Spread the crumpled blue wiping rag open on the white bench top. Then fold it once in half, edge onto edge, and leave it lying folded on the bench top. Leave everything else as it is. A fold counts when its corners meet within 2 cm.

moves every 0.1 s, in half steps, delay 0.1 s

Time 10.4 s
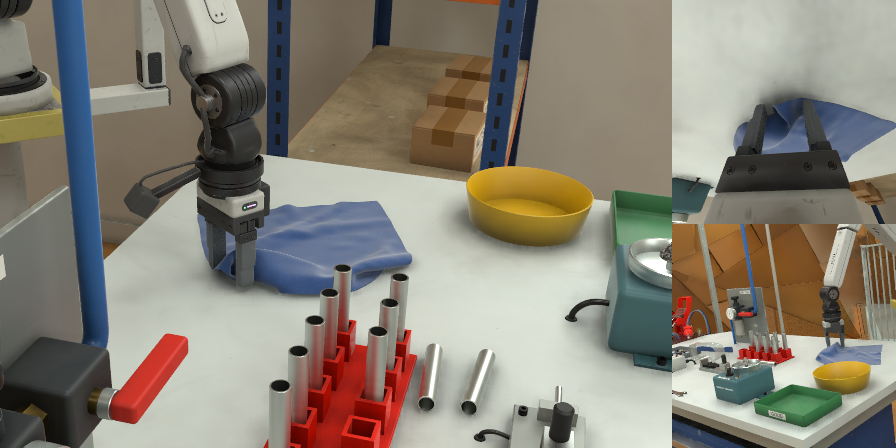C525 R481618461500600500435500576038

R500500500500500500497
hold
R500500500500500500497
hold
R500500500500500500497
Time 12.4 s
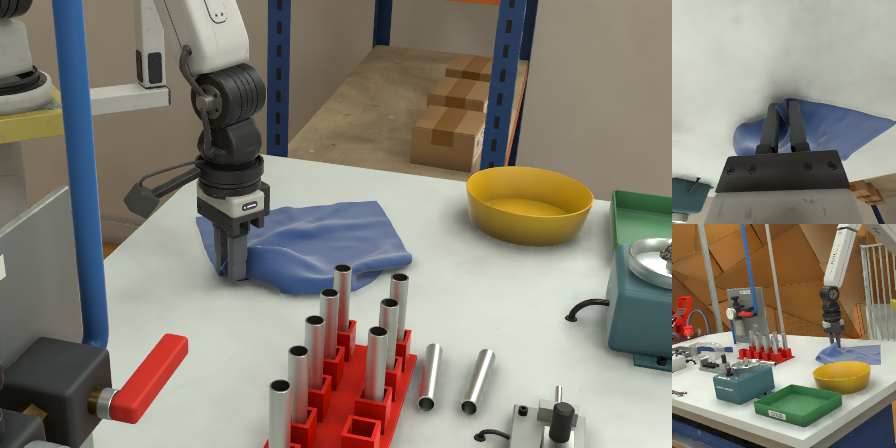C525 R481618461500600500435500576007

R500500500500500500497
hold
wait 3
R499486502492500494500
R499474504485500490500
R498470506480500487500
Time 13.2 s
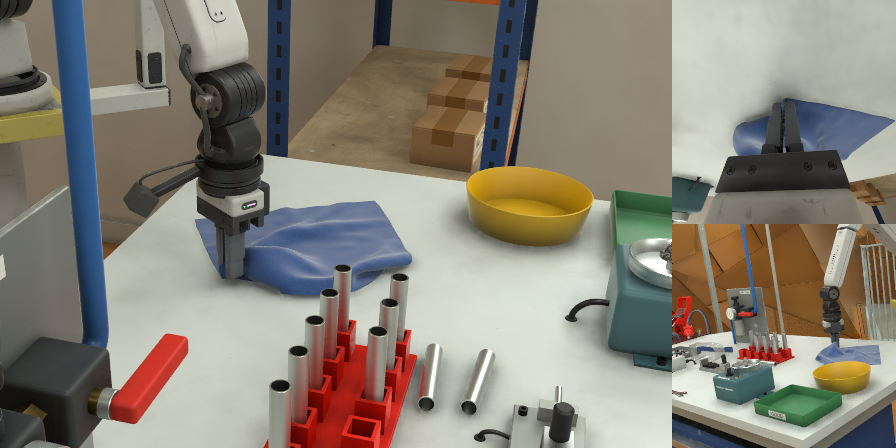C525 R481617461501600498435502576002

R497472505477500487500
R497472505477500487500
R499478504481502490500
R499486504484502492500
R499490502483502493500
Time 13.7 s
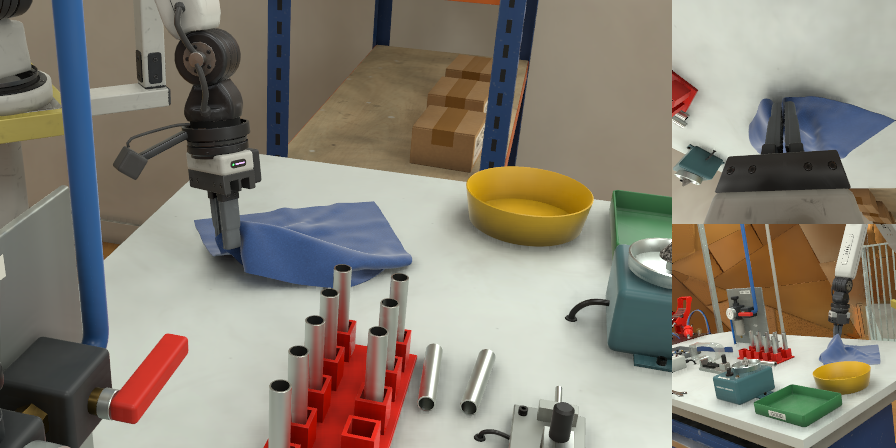C525 R480610462512597480437523574002

R499488502483502493500
R499488502484502494500
R498488503484502494500
R501488503484502494500
hold
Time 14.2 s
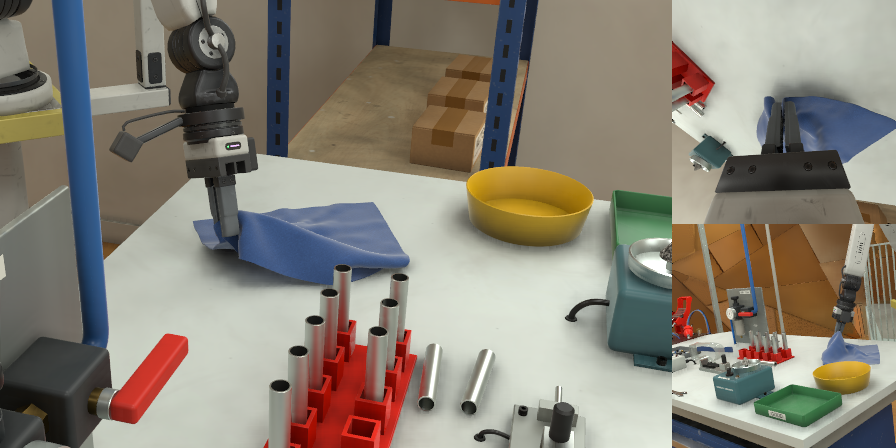C525 R480607463517593466440537571002

hold
hold
R498486513506500494500
R498474528513500492500
R496470545514500493500
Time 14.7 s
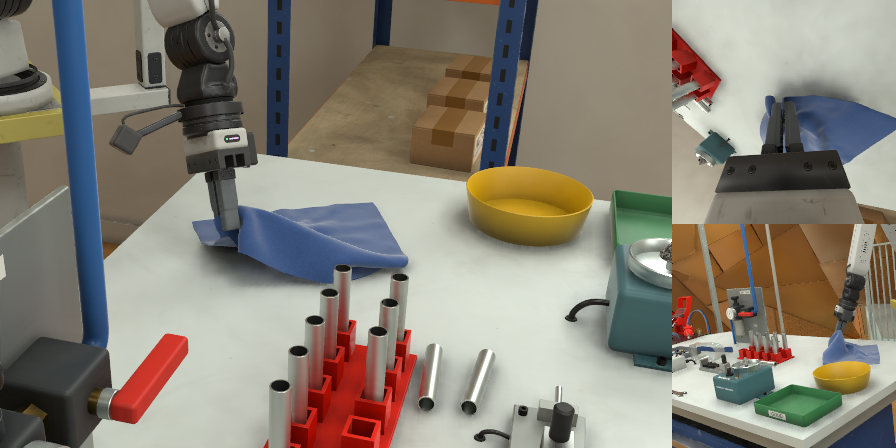C525 R480605464519591464441540570002

R495474554514500497500
R495482552509500501500
R498490539
R499496523502500501500
hold
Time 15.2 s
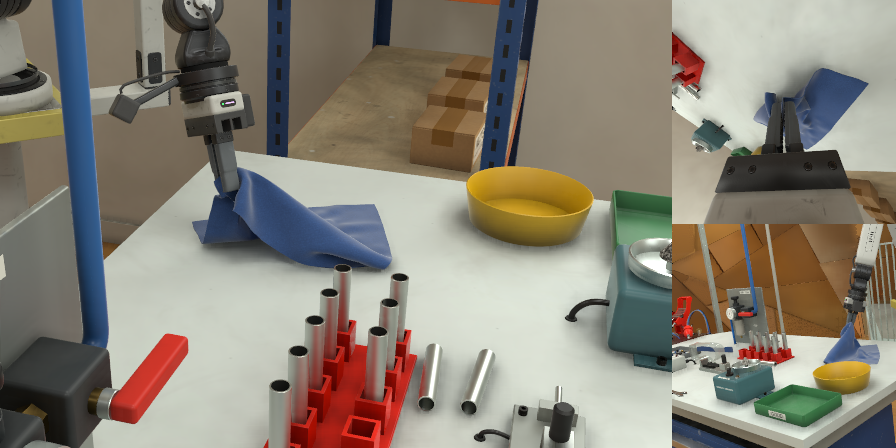C525 R479599476521594472442535573002

hold
hold
R501506481498500499500
R503510459497500498500
R503516442493502496500
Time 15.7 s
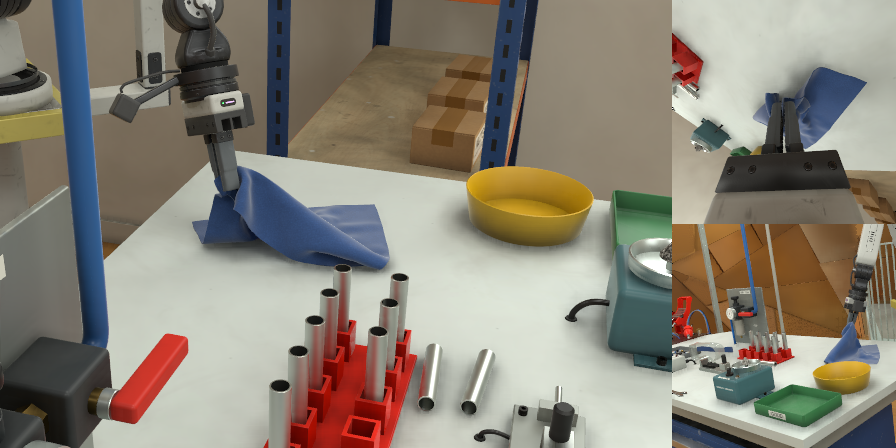C525 R479600474522593472442536573002

R504518433491502496500
R505522427482506505500
R506524425472512513500
R506530432468518519500
R507536447468518522500
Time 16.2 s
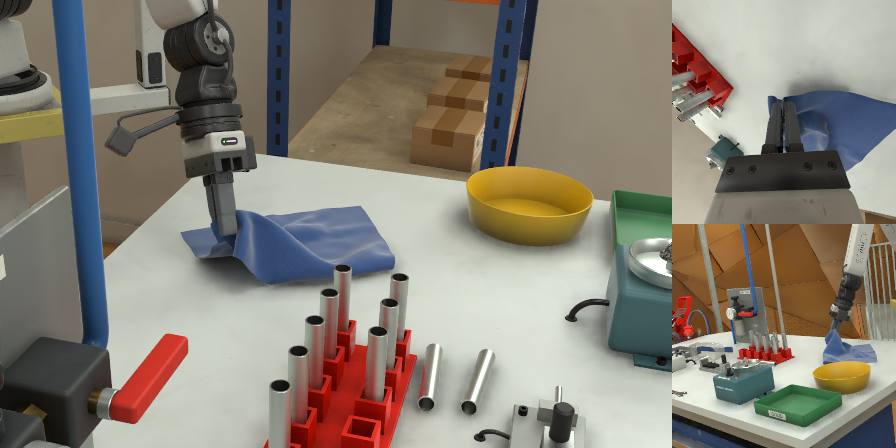C525 R480605457515589457445544571002

R503540471477514521500
R501540491486510514500
R500528500493506507500
hold
hold
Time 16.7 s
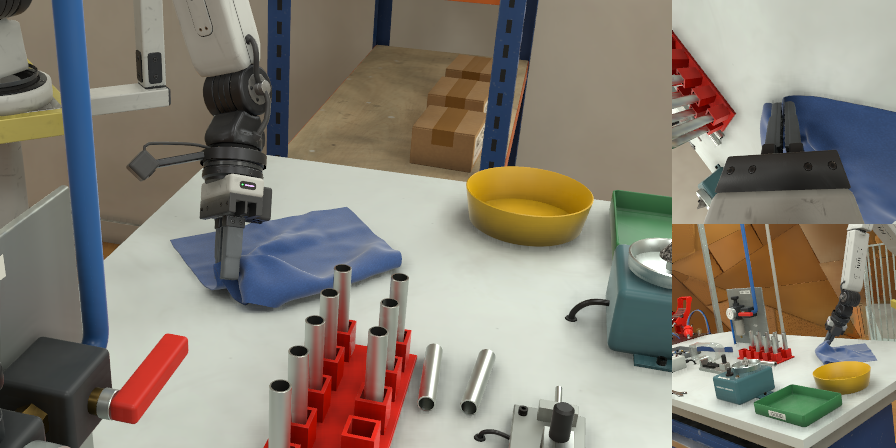C525 R480614451499582443446547569002

hold
R500500500500500500531
hold
hold
hold
hold
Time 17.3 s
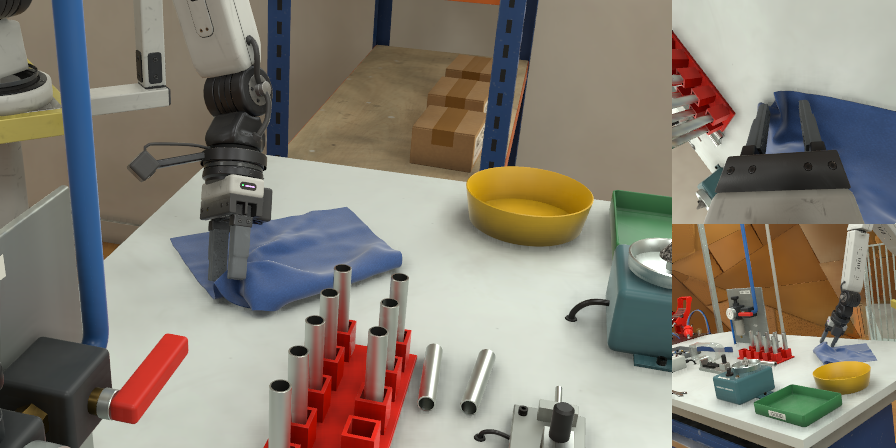C525 R481614451499582443446547569033

hold
R500492500
R499476494
R503458495502500501500
R516442501507500500500
R534442510514498500500
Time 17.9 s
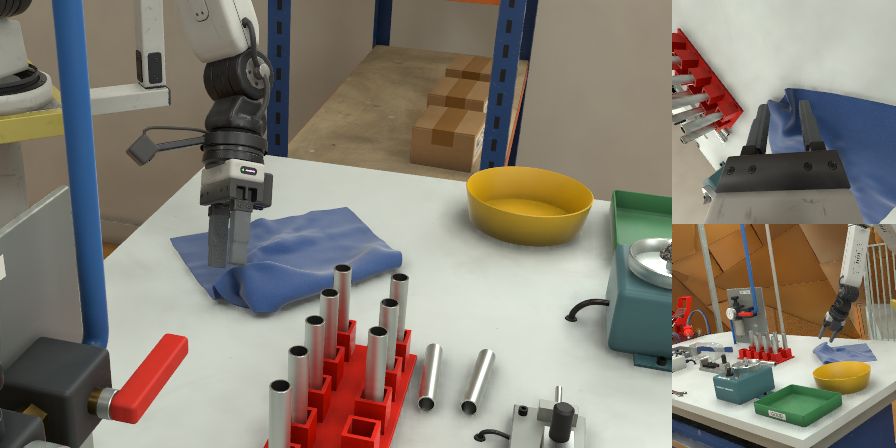C525 R481608451499583444445547570033

R551464522524496499500
R562488529532496499500
R569500534534496499500
R573502534536494500500
R575502535536494500500
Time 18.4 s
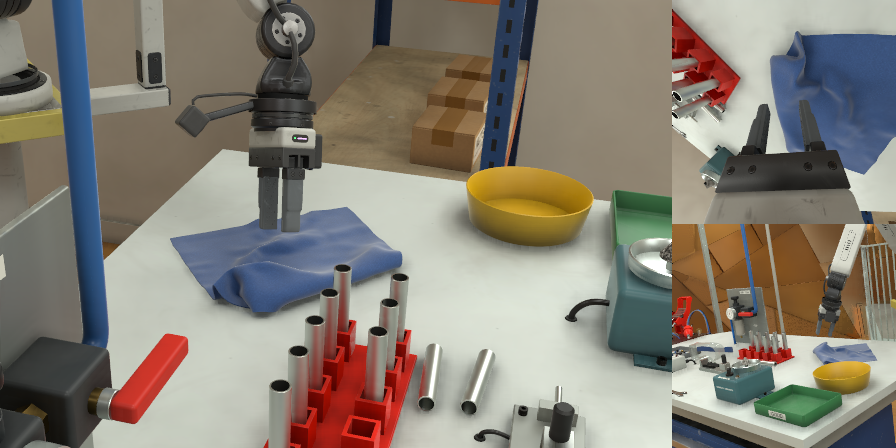C525 R496602457501594465444529577033

R577500539538494501500
R579500540539494502500
R568498535534494503500
R550498526525496502500
R527500513514498500500
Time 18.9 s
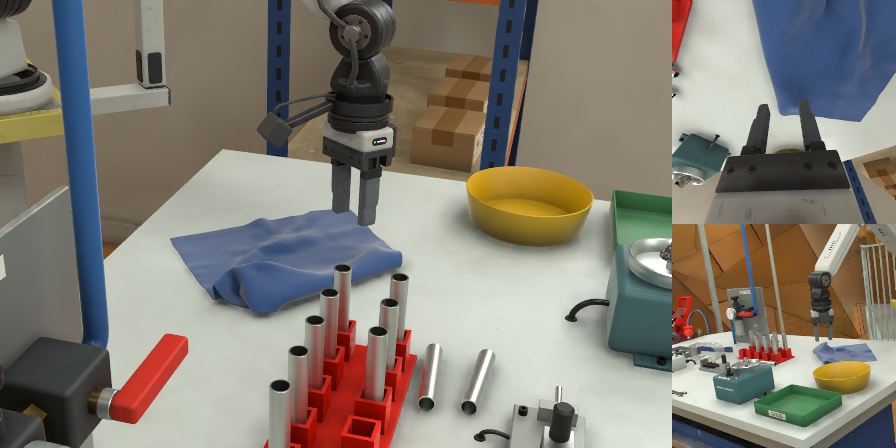C525 R514601466500600496439503579033

R511502505
hold
hold
hold
R508514503500498500503
R518530505500496500500
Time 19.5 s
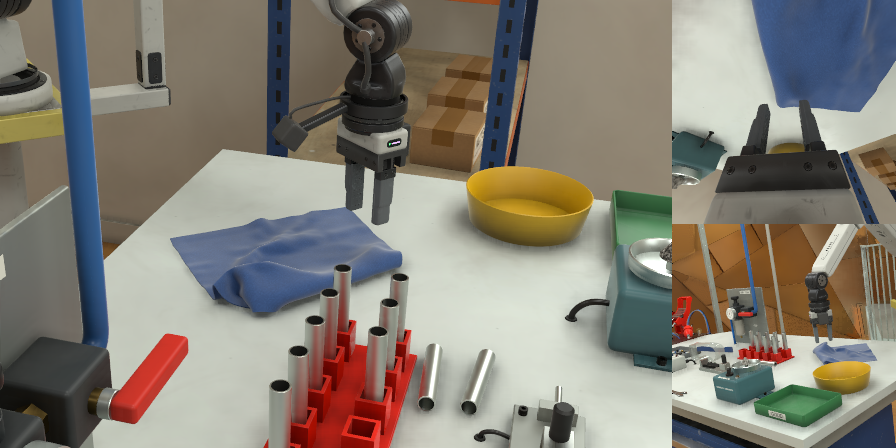C525 R517602468500600500439500579033

R523548508500496500500
R522556507500496500500
R514554504
R506546502
R500534500
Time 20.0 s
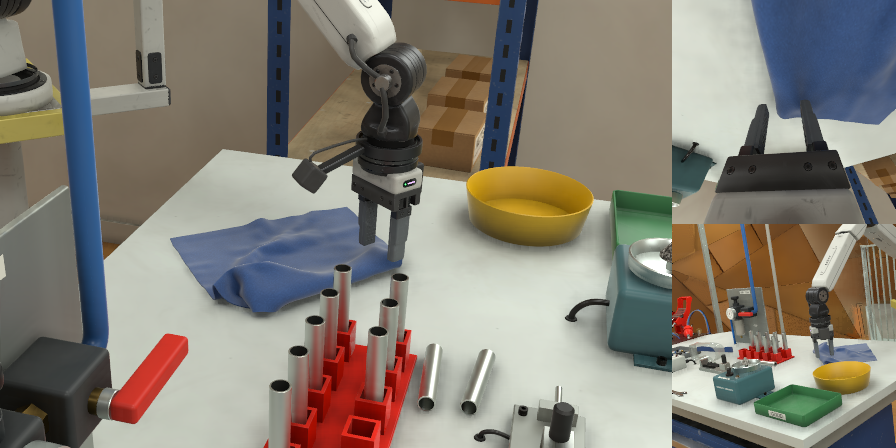C525 R521614469500600500436500577036

R500524500
R500512500
R500504500
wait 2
R500502500500500500497
R500502500500500500496
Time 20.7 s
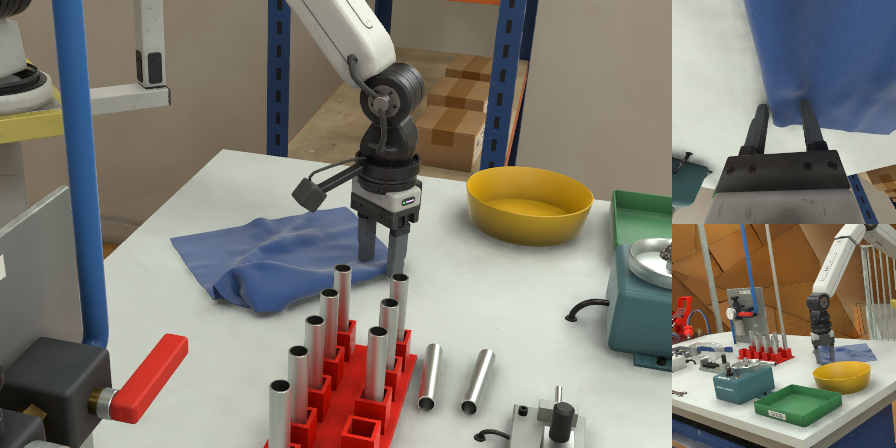C525 R521618469500600500437500577036

R500502500500500500497
hold
R500502500498500499497
hold
R500502500500500500497
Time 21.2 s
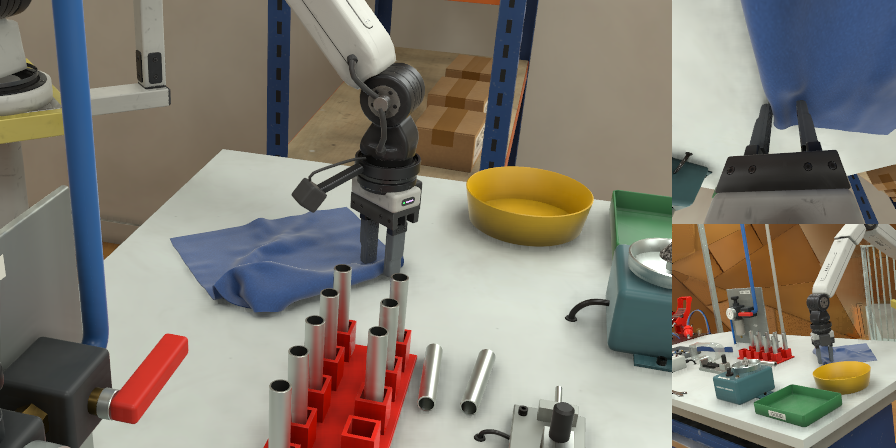C525 R521618469500600500437500577028

hold
R500502500500500500497
hold
R500502500500500500497
hold
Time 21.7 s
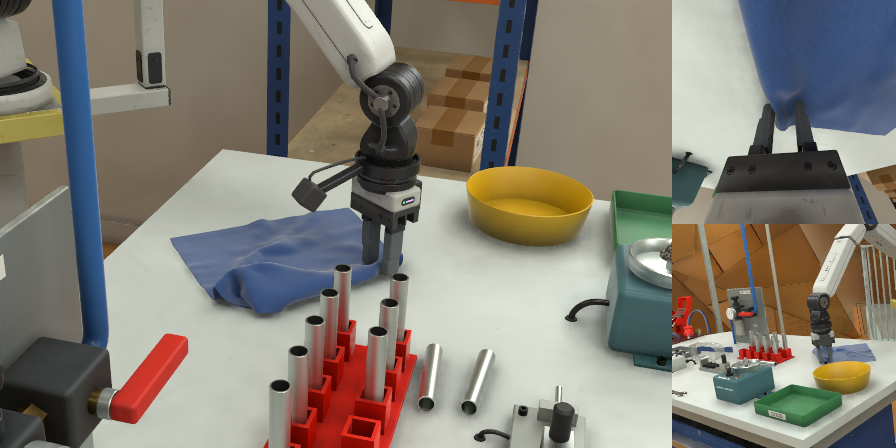C525 R521618469500600500436500577022

R501502498500500500497
hold
R500502500500500500497
hold
R500502500500500500497
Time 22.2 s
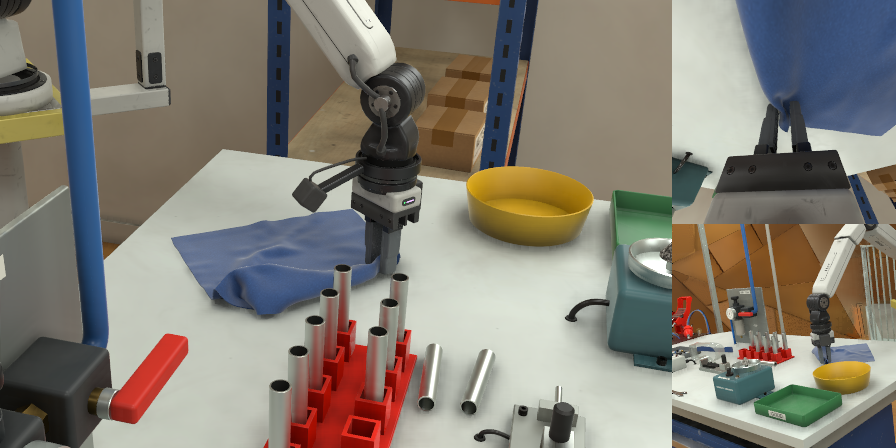C525 R521618469500600500436500577013

hold
R500502500498500499497
hold
R498502499500500500497
hold
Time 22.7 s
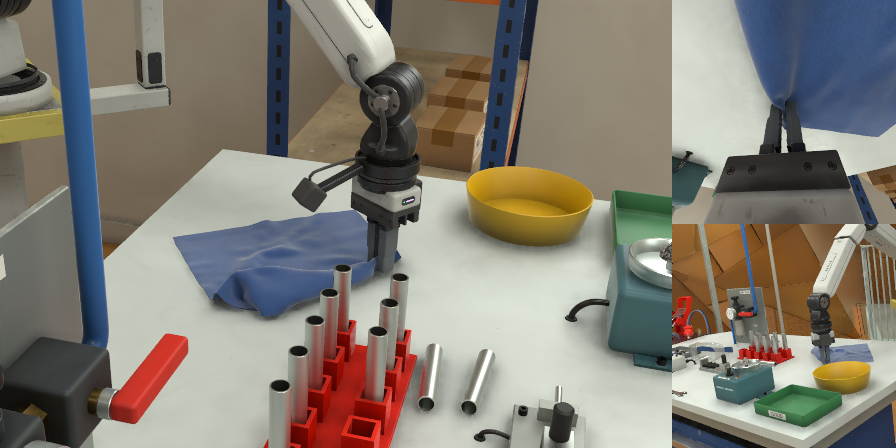C525 R521618469500600499436501577005

hold
R500502500
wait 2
R497484505
R491464511
R482444519
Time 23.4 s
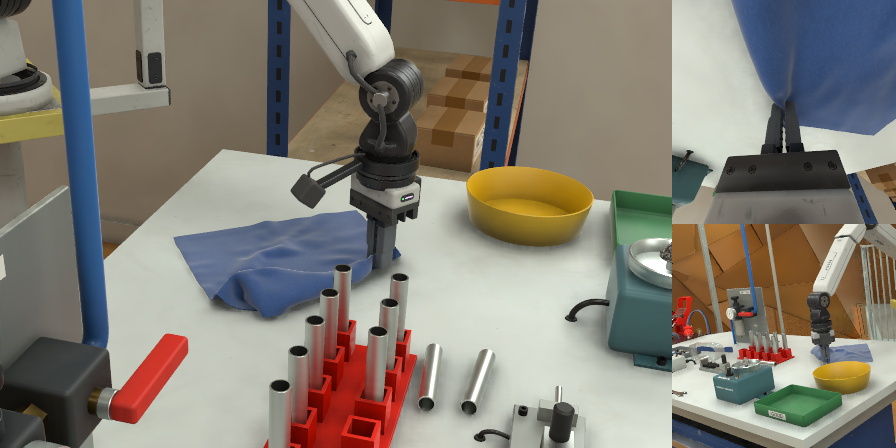C525 R521616470500600500436500577003

R474438528497500498500
R465440539492500494500
R457452546488500489500
R453468553484500487500
R449486555483500486500
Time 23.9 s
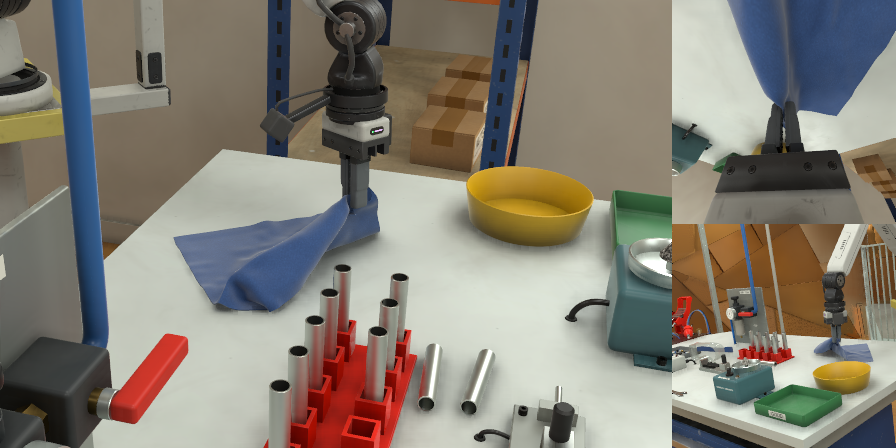C525 R512602479506600493437509577003

R450510553481500485500
R455530549483500486500
R462544542489500491500
R471550533
R477546523498500499500
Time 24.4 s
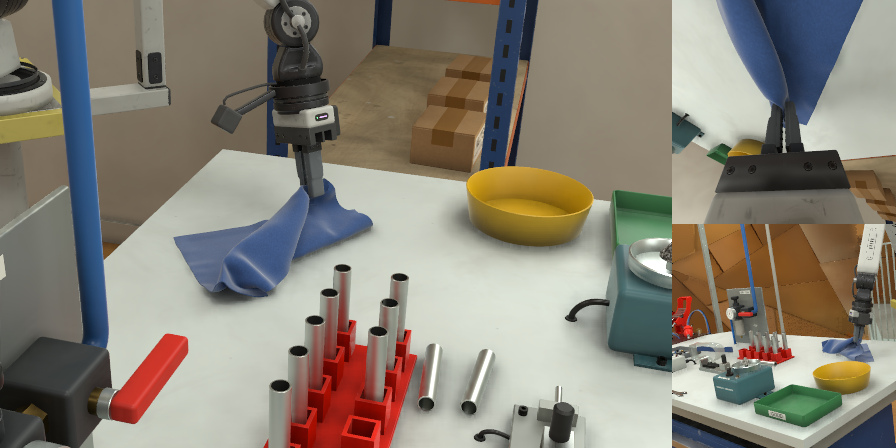C525 R501608491516597480438526575003

R486538514
R493522507
hold
hold
hold
R501500498500500500533
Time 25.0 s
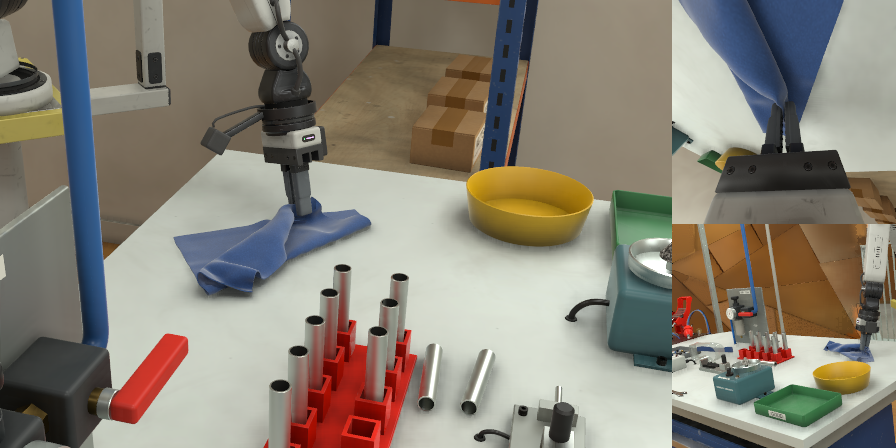C525 R498614494516597480438526574003

hold
hold
hold
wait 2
R499496502
R498478503
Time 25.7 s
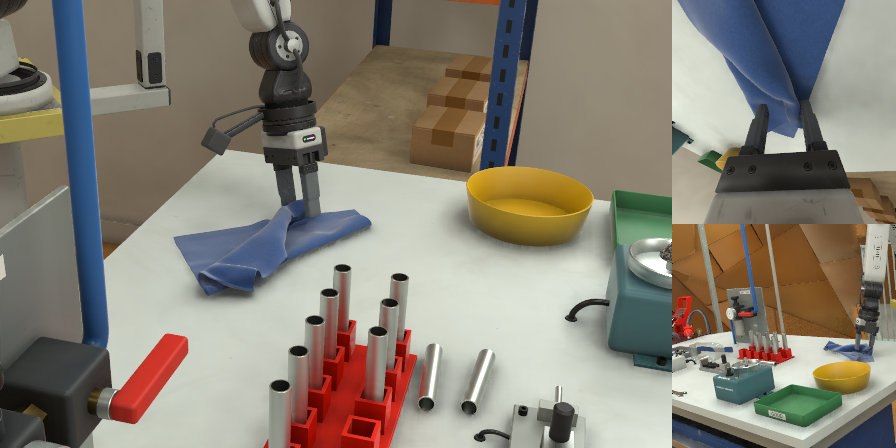C525 R499614494516597480438526574036

R498460503500498500500
R498450492503492502500
R498448482506486506500
R499454473509480508500
R500474467511472512500
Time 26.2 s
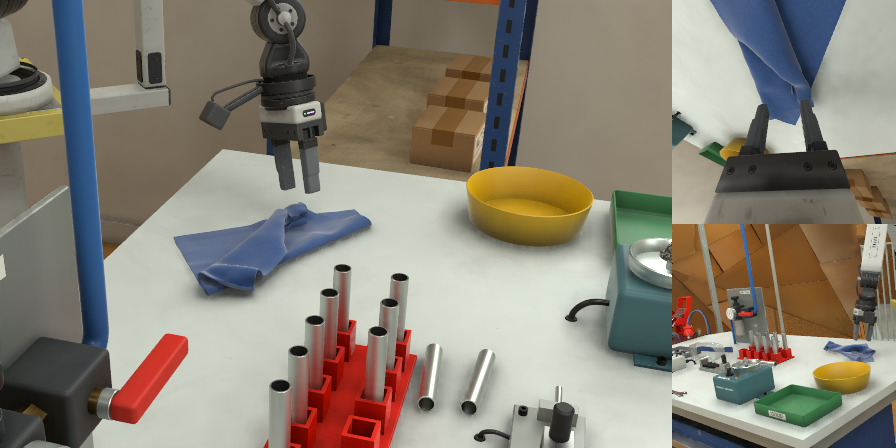C525 R498605492516597482434523572036

R499490461512468515500
R498496460512466515500
R498496460512466515500
R499496458509468516500
R498496463507472514500
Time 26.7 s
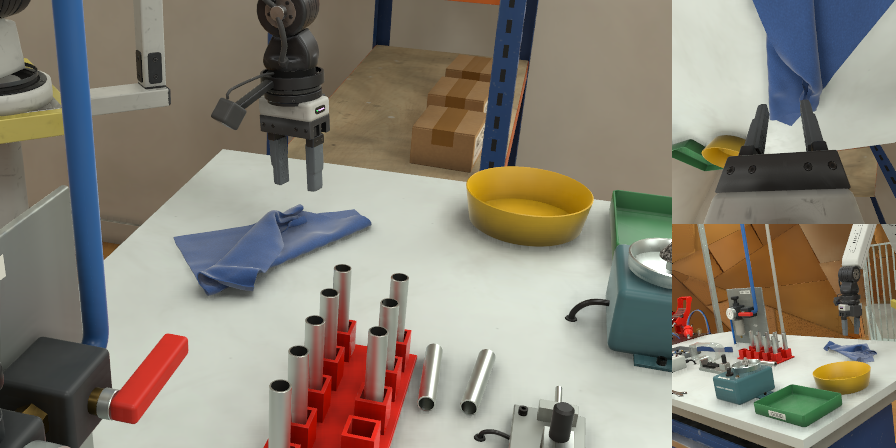C525 R498601483507600496416508553036

R497498476504482508500
hold
hold
R501500503499498502519
R501502506499484502500
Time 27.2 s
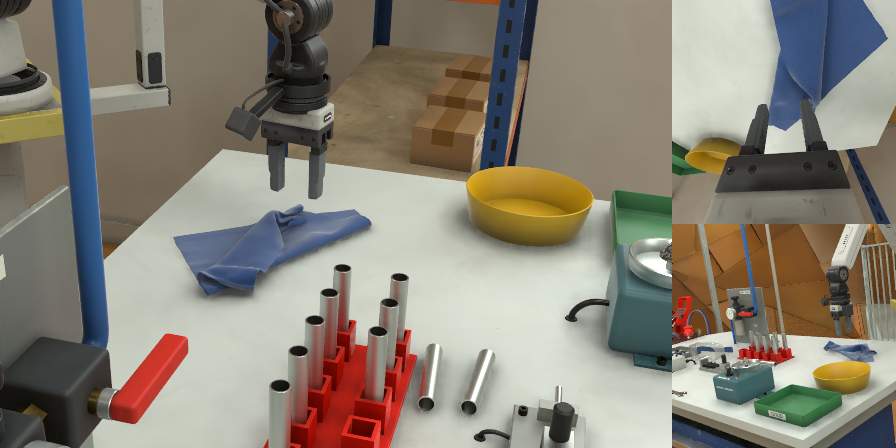C525 R497600478501600500409501541036

R499506512500468500500
R498510518500446500500
R496512524500430500500
R497512527500418500500
R497512529500414500500
